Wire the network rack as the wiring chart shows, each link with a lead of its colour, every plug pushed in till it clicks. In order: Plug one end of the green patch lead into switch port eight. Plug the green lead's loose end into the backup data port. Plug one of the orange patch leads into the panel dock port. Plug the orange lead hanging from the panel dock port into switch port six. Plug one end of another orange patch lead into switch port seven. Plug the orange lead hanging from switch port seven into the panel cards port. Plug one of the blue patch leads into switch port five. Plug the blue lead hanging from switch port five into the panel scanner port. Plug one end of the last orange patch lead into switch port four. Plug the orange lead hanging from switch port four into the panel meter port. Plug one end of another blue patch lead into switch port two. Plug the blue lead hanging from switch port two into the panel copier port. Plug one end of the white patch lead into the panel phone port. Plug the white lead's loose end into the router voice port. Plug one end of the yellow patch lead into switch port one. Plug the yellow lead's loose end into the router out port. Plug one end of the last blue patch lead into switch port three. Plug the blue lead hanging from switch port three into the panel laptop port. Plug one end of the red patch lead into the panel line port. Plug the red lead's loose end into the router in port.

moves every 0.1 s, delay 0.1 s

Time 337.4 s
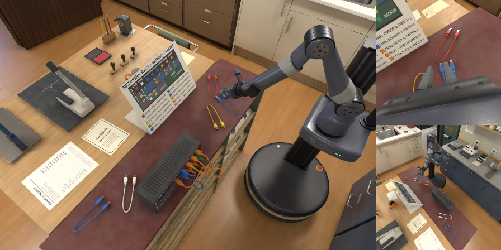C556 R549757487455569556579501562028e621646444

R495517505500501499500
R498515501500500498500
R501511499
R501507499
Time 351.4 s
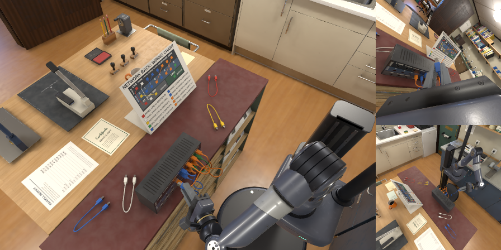C556 R500707330457524587526411537013e579635314

R499534500508504491500
R500533502508504492500
R500533503507505493500
R501534504507505493500
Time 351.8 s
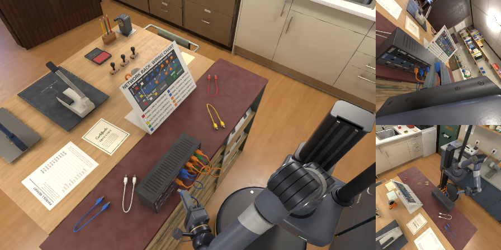C556 R500722330466518592516404525013e566645306

R502534503508505493500
R502536504508505493500
R501537504507505494500
R501537503506505495500
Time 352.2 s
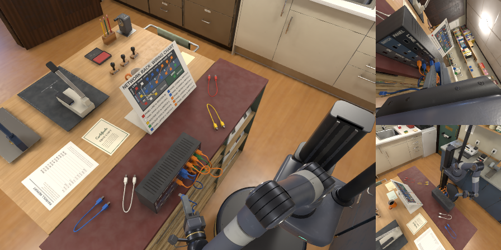C556 R500737331475510596508401512013e555658300

R502535502506504496500
R500533503505504496500
R497529504504504497500
R494524505503503498500
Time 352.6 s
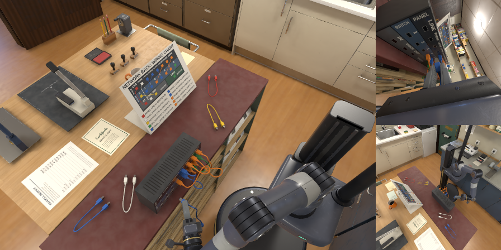C556 R500753332482503598502400503013e545674296

R492518506502502498500
R490512508501501499500
R488509510
R487507509
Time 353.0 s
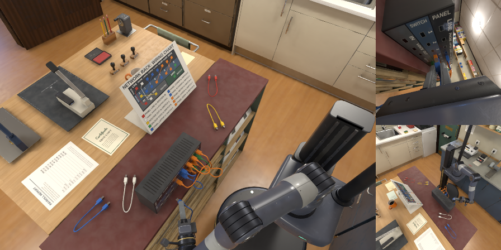C556 R496760335485500599500400500013e540685296

R488506509
R489505509
R491504509
R492502507
